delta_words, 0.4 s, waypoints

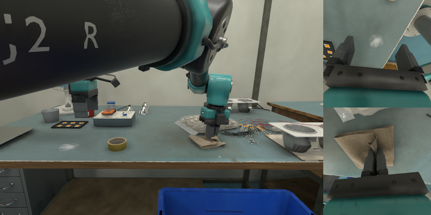R 191 250 598, -8 100 -2, 97 8 22, 4. L -255 145 560, 0 100 0, 5 0 -100, 90. Camera 277, 0 23 97, 100 -1 0

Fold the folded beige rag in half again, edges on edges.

R right 2 down 3 tipaway 0 open 2 L right 0
